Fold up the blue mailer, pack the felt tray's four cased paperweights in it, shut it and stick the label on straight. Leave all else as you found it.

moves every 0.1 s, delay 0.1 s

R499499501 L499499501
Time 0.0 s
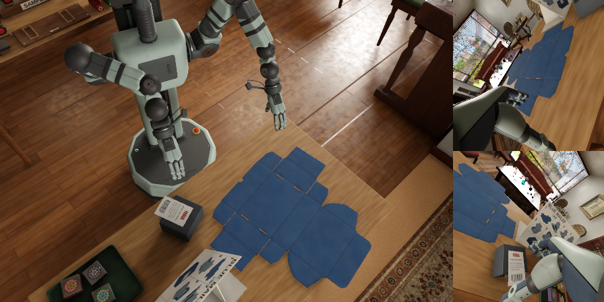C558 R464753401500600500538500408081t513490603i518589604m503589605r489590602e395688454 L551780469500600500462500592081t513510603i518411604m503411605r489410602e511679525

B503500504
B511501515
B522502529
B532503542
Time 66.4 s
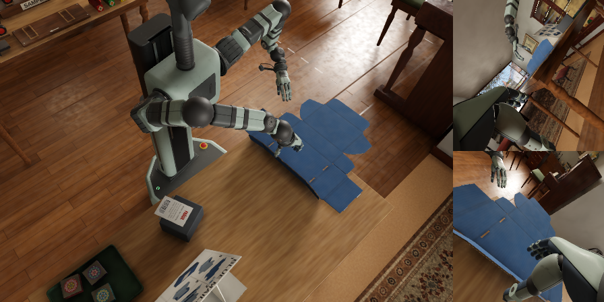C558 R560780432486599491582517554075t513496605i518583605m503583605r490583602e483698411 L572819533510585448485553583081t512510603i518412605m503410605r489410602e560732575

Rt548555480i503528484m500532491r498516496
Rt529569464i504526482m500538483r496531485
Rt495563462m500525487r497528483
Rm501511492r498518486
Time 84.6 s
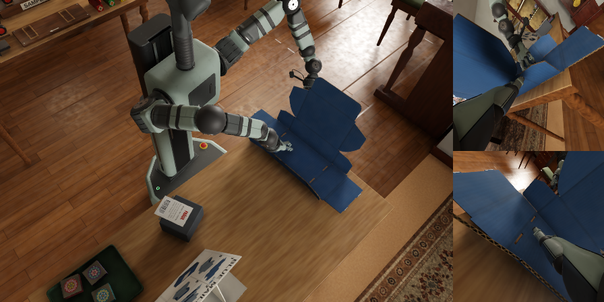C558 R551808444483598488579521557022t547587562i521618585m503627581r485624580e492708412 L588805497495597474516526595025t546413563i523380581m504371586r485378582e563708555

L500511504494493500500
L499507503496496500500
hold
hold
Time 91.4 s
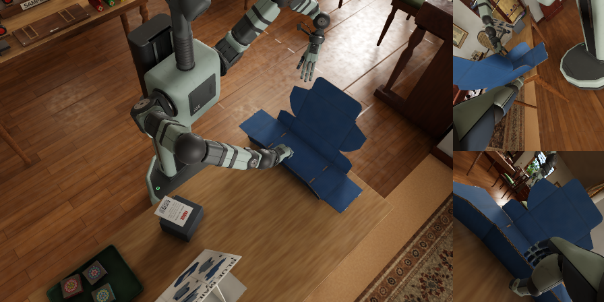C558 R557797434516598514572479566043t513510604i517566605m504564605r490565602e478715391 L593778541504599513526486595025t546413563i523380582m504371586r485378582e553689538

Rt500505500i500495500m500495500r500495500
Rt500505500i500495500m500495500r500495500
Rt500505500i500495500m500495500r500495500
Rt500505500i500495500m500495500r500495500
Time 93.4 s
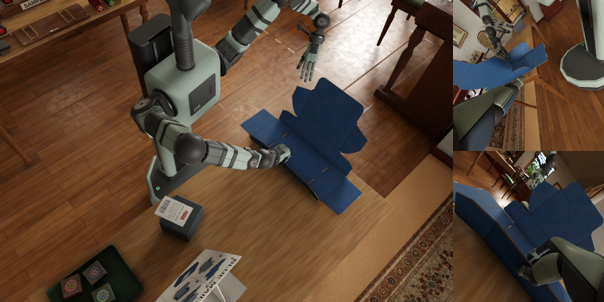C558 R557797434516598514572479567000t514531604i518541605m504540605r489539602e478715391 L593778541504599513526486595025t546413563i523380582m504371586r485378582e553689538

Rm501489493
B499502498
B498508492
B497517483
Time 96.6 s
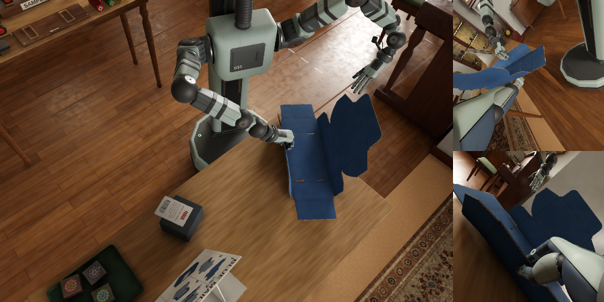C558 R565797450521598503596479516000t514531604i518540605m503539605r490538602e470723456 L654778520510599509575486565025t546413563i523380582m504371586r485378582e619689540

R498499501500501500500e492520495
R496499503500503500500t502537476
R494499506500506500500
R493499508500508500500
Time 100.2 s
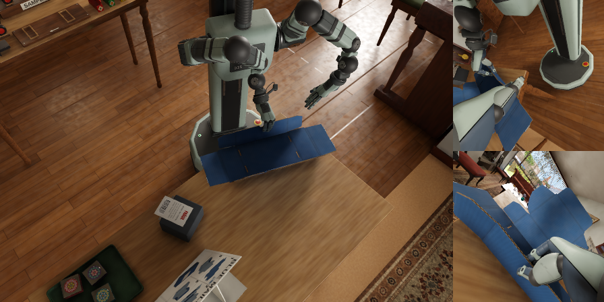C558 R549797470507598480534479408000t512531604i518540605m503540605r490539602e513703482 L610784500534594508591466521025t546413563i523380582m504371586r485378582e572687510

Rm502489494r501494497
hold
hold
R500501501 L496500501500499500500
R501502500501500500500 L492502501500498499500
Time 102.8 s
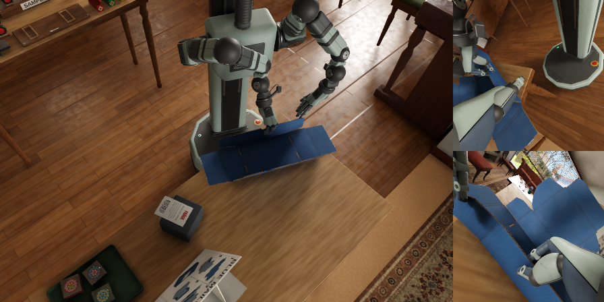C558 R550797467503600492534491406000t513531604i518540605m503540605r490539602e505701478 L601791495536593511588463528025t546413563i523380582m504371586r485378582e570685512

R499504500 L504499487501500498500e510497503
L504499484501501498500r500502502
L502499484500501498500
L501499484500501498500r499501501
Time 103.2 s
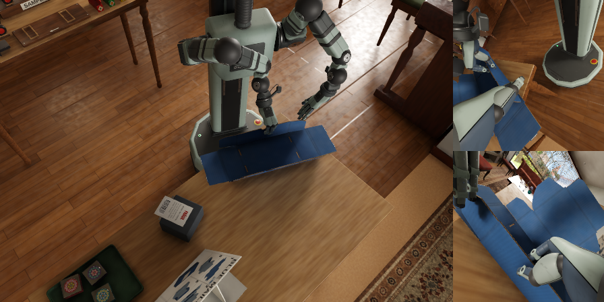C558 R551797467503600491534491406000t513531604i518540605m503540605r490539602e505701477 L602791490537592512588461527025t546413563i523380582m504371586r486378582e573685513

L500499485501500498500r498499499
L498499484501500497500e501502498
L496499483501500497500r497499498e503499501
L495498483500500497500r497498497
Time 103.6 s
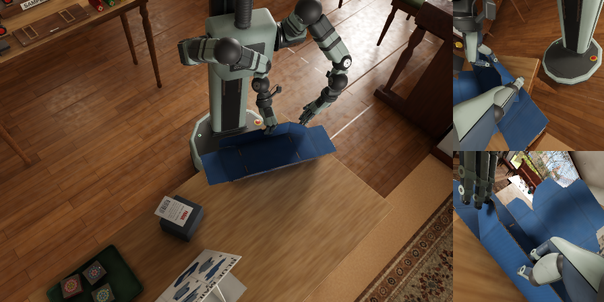C558 R551797467503600491534491406000t513531604i518540605m503540605r490539602e505701477 L603790484541591512587458526025t546413563i523380582m504371586r486379583e572686511

L493497483500500497500r497498496
L492497484r498499498e499501498
L491498484501499498500e504500500
L491499484r498499498
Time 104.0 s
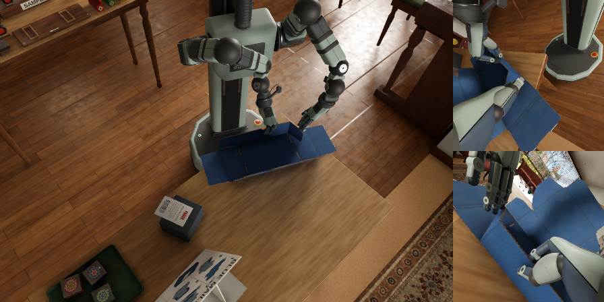C558 R551797467503600492534491406000t513531604i518540605m503540605r490539602e505701477 L600789476544589513585454526025t546413563i523380582m504371586r485378581e572686510

L489499485
L487499486r499498498
L485499487r501501502e501501499
L485499490r502501503e504499502
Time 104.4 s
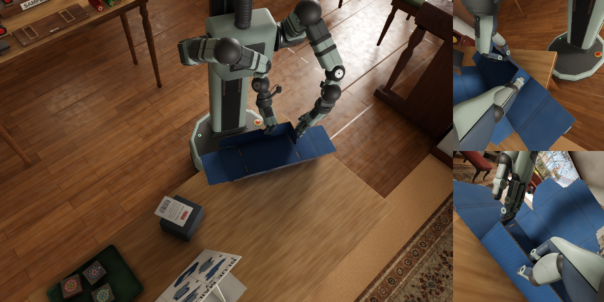C558 R551797467503600492534491406000t513531604i518540605m503540605r490539602e505701477 L596789469545588514584453526024t546413563i523380582m504372587r483377579e572687509

L484499493m499499498
L484499496
L484499497i500499498r500500499e499498501
L485500500i500498498
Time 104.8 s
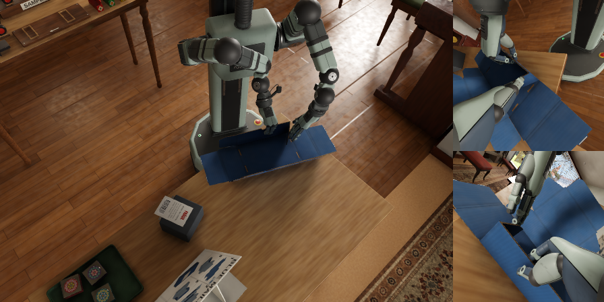C558 R551797467503600491534491406000t513531604i518540605m503540605r490539602e505701478 L589789466545588514584453526024t546413563i522381583m503372586r485378582e571687510

L487500503i500498497e501497504
L489500504i500498498m500500501r500499499
L492499504r500498498
hold
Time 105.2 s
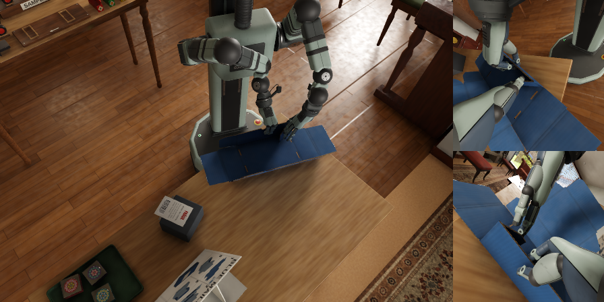C558 R550797467503600492534491406000t513531604i518540605m503540605r490539602e505701478 L584789467545588514584453526025t546413563i522380582m503371585r485379584e571686512

L498500501i501499499r500498498
Rt506537477m502489493r501494496 Lr500499498
Li502499499
Li502499498
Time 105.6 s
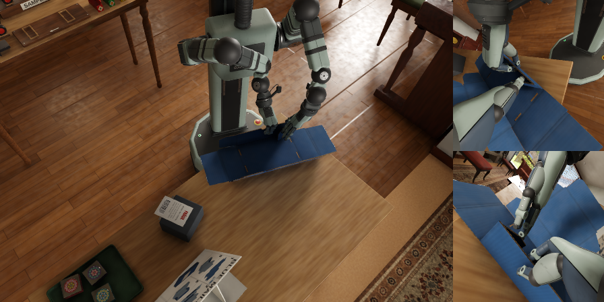C558 R550797467503600492534491406000t513531604i518540605m503540605r490539602e505701478 L583789467545588514584453526025t546413563i522379581m503371586r485378582e570685512

L504500499499500501500i502498497r500499499
L515500495499500502500
L525502493499500504500i501500500
L530505495498500505500r500498498
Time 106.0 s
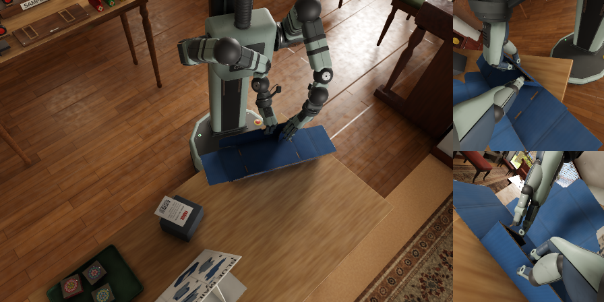C558 R550797467503600492534491406000t513531604i518540605m503539605r490539601e505701477 L586789466544589513585454527026t546413563i523377579m503371586r485378582e573686511

Rr501495497 L531506498498501506500i500502502
L531506499498500506500i499501502
L531507498498500506500i499501501
L532508498498500506500
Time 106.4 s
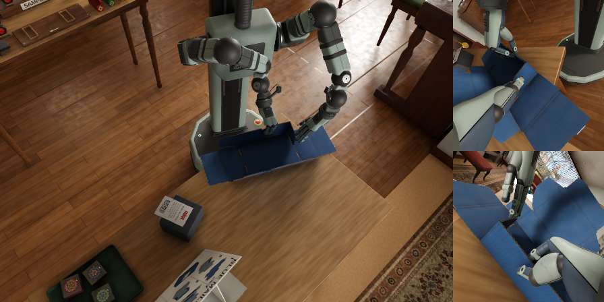C558 R550797467503600492534491406000t513531604i518540605m503540605r490539601e505701477 L599792464535593511589463527025t546413563i523379580m503371586r485378581e586689509

L532509496498500506500
L530510492498500506500
L529510488498500507500
L529511484498500507500
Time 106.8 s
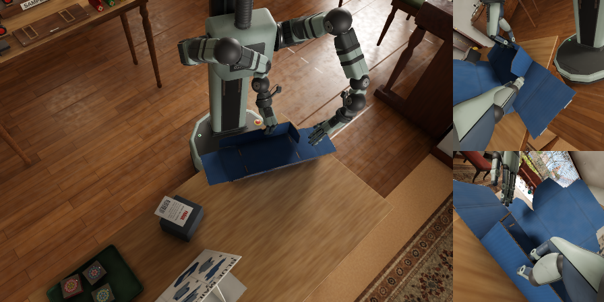C558 R550797467503600492534491406000t513531604i518540605m503540605r490539601e505701477 L612796462526596508592472528025t546413563i523380581m503371586r485378581e601696508

L527511479497500507500
L522511475497500507500
L517511472498500506500
L512510471498500505500
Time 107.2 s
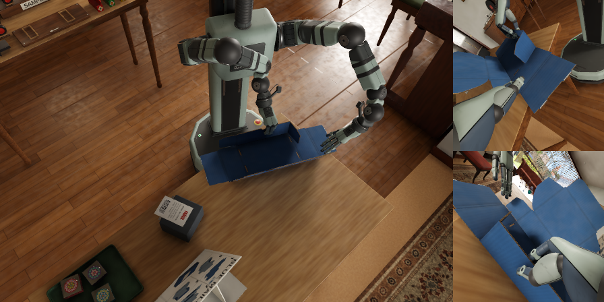C558 R550797467503600491534491406000t513531604i518540605m503540605r490539601e505701478 L624801453515599505594484529025t546413563i523380581m503371586r485378581e616710506

L506508472498500505500
L500506477498500504500
L494504482
L488502486499500501500
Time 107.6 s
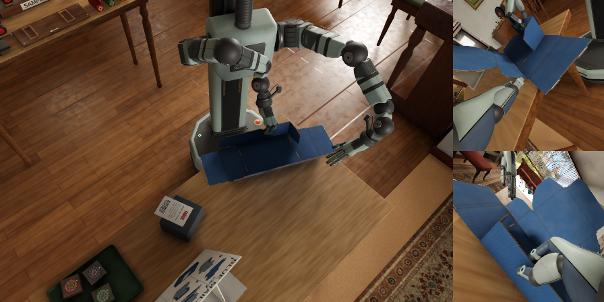C558 R551797467503600492534491406000t513531604i518540605m503539605r490539601e505701478 L627805441508600503595492529025t546413563i523380581m503371586r485378581e622727503

L485501491
L484499499500500498500
L484497507501500496500
L487495512501500495500
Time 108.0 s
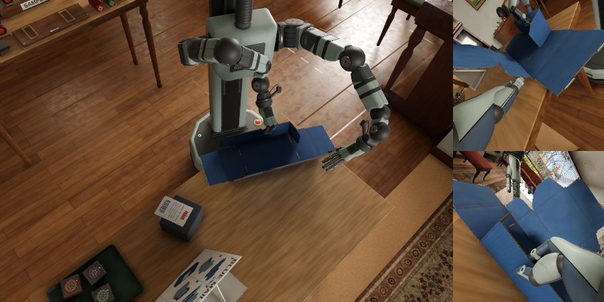C558 R551797467503600492534491406000t513531604i518540605m503539605r490539601e505701478 L621806437508600502595492529025t546413563i523380581m503371586r485378581e620728501

L490495515501500495500
L491494516502500495500i500500501
L491492515502500495500
Rm502488493r501496498 L490491513502500494500
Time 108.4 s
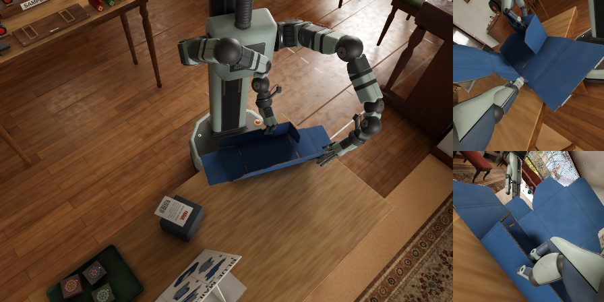C558 R551797467503600492534491406000t513531604i518540605m503540605r490539601e505701478 L617804443515599504594484529025t546413563i522379581m503371586r485378581e614716501

L488490513502500494500
L486489512502500494500i501500499
L486489511502500494500
L485489511502500495500
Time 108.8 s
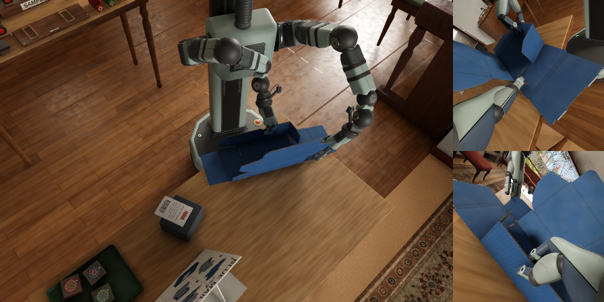C558 R550797467503600492534491406000t513531604i518540605m503540605r490540602e505701478 L613800448524597507593475529024t546413563i521381583m503371586r485378581e605706502

L484489511502500495500
L483490510502500495500i502497496
L482491508502501496500i503497495
L481493506501501496500i502496494m501499499
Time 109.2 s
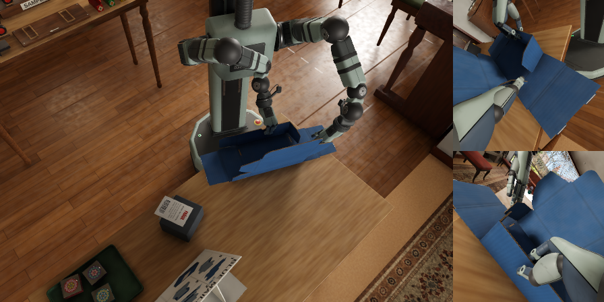C558 R550797467503600491534491406000t513531604i518540605m503540605r490540602e505701478 L607795453532594510590467528023t546413563i522382585m503371586r485378581e595698503

L482495504501500496500i500497496m502499498
L483497502i499498497
L485499501
L488500501501501499500r500500499
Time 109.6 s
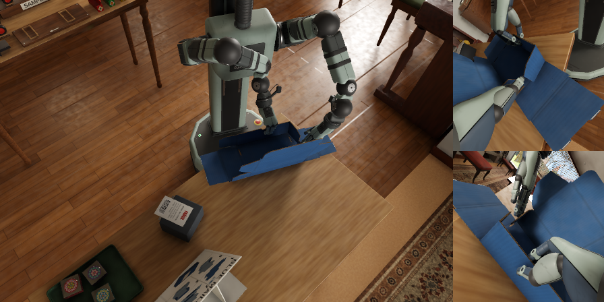C558 R550797467503600492534491406000t513531604i518540605m503540605r490540602e505701478 L600793455537592511588462528023t546413563i523381584m503373588r485378582e587694504

L491499500m500499499r500500499
L495499500
L498500500
hold
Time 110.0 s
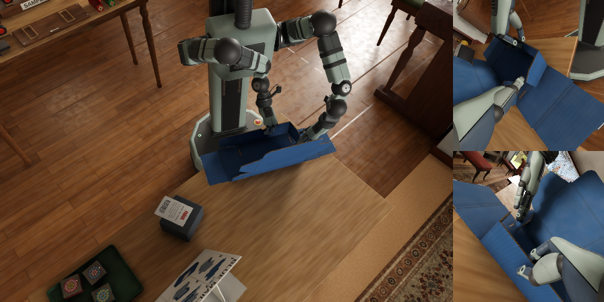C558 R550797467503600492534491406000t513531604i518540605m503540605r490540602e505701478 L596793455538592511588461527024t546413563i522381584m504372586r485380585e585694504

hold
Lm499500500
hold
L495500500
L489502500
L486503498m500499499r500498497
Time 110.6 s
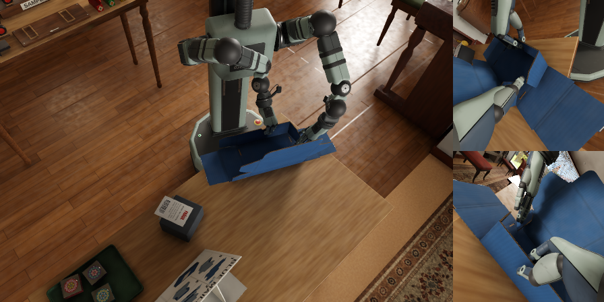C558 R550797467503600491534491406000t513531604i518540605m503540605r490540602e505701478 L595794455537592511588461527024t546413563i522381584m503372586r485381585e585694504

L486503496
L487504493500499500500r500497496
L488504491r500496495
L491503490r499496494
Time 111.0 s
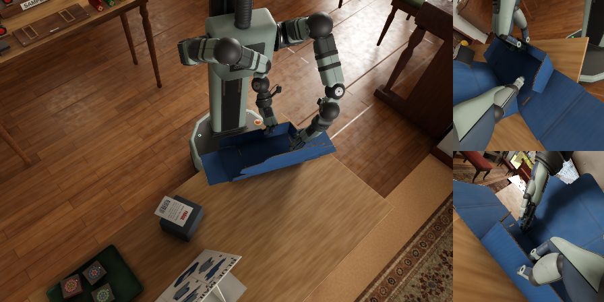C558 R550797467503600491534491406000t513531604i518540605m503540605r490540602e505701478 L589795453537592512588461527024t546413563i522381584m503371585r486382586e582695502

L495502491r499496494
L498501494r499496494
Lr499496494
L500500500499500500500r499496493
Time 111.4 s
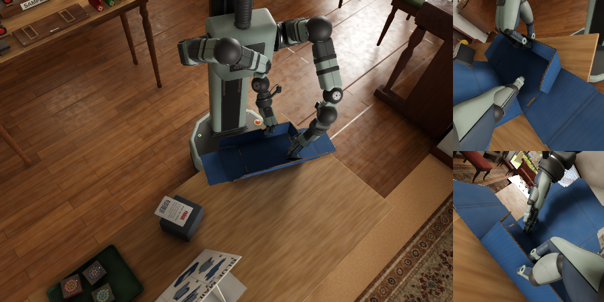C558 R550797467503600492534491406000t513531604i518540605m503540605r490540602e505701478 L587796449537592512588461527024t546413563i522381584m503371585r486380584e582697500

Lr498497493
Lr498497493
Lr498497493
Lr499498496
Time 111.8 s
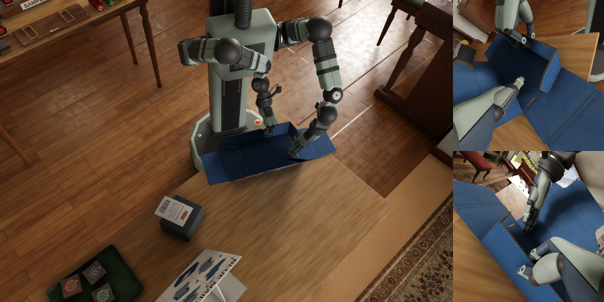C558 R550797467503600492534491406000t513531604i518540605m503540605r490540602e505701478 L588796449537592511588461527024t546413563i522381584m503371585r485377578e582697500

L501499502
L507497511500500501500r499500501
L515495518500500502500r499501502
L522494518499500503500
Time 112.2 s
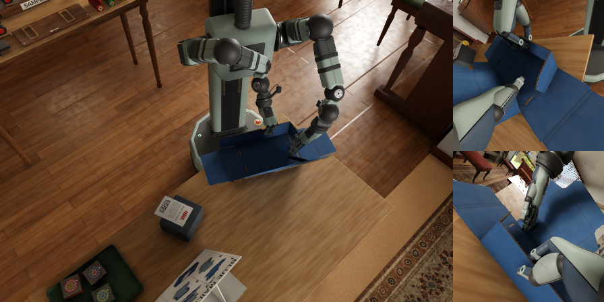C558 R550797467503600492534491406000t513531604i518540605m503540605r490540602e505701478 L590795452536593511588462527024t546413563i522381583m503371585r484375576e582696501

L526494514498500504500r500501502
L526496510498500506500r501502504
L525496508498500508500r501502504
L522497507497500511500
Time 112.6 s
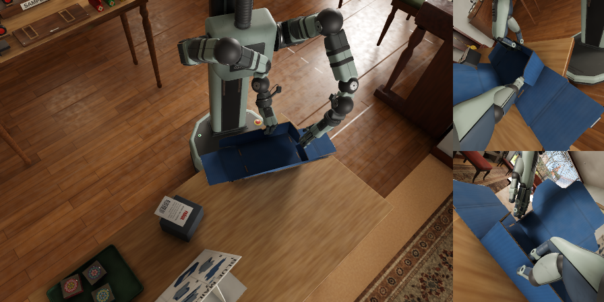C558 R550797467503600491534491406000t513531604i518540605m503540605r490540602e505701478 L601793458529595508591470528024t546413563i522381583m503371585r485377579e591693506

L518497505496500513500
L513497503496500515500
L506497501495500516500
L499497499495500516500
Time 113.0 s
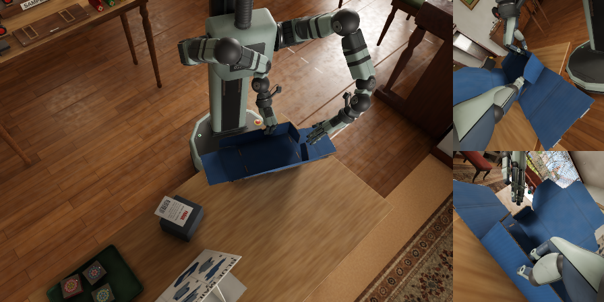C558 R550797467503600491534491406000t513531604i518540605m503540605r490540602e505701478 L607792459508600503595491529024t546413563i522380583m503371585r485378581e607697510

L494496498495500515500
L491497496495500515500
L489499496495500515500
L487503495496500513500
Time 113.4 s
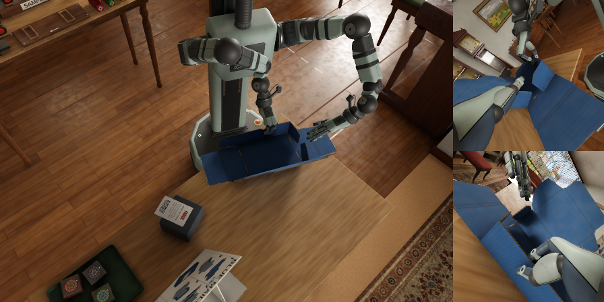C558 R550797467503600491534491406000t513531604i518540605m503540605r490540602e505701477 L604791458485599495594515529025t546413563i522380583m503371585r485378582e619704515

L484506494496500512500
L484507495497500510500
L488506496498499507500
L493503498
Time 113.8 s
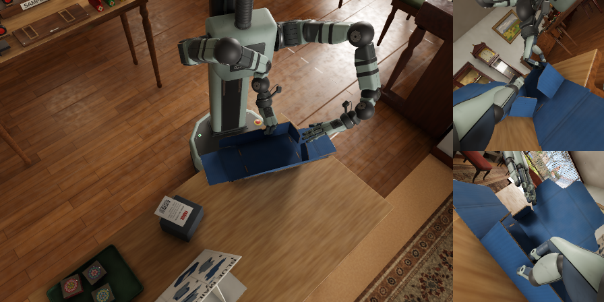C558 R550797467503600492534491406000t513531604i518540605m503540605r490540602e505701478 L598793455469595490590532528025t546413563i522380583m503371585r485378582e626713515

hold
Li500499498
Rt506538476m501487491r500497498
L498500500
Rm501488492 L496503499
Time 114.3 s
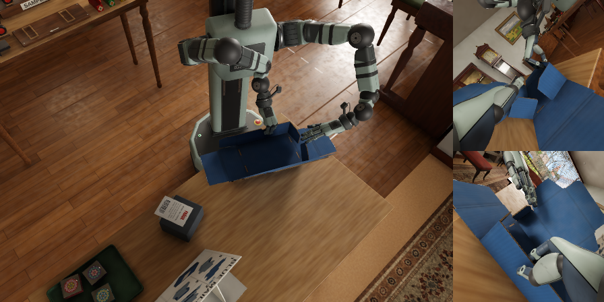C558 R550797467503600491534491406000t513531604i518540605m503540605r490540602e505701478 L597794455468594490590534528024t546413563i522381583m503371585r485378582e626715514

Rm500490494 L494506498500501500500
L494506498
L495506499
L496506500
